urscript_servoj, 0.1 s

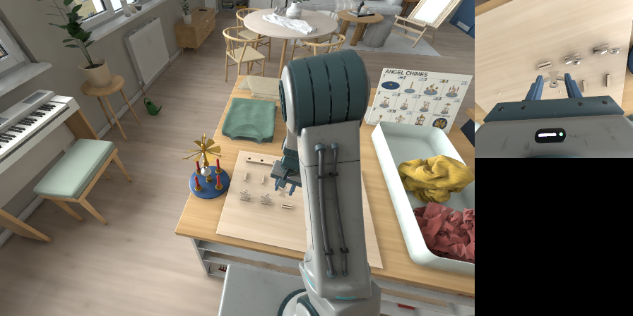R joints -30 31 -24 124 25 30 1, 464 70 119, -1 0 -100, 24 97 0, 43. Torso joints 614. Base. Head 10 48. Camera 1 164 783, 66 12 -74, 17 -99 0
servoj([-0.5171, 0.5481, -0.4139, 2.1574, 0.4389, 0.5253, 0.0103])
rq_move(156)
set_torso([0.614])
set_base([0.000, 0.000, 0.0000])
set_head([0.1734, 0.8386])

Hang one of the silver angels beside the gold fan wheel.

servoj([-0.6081, 0.5478, -0.4691, 2.1321, 0.4637, 0.5664, 0.1954])
rq_move(179)
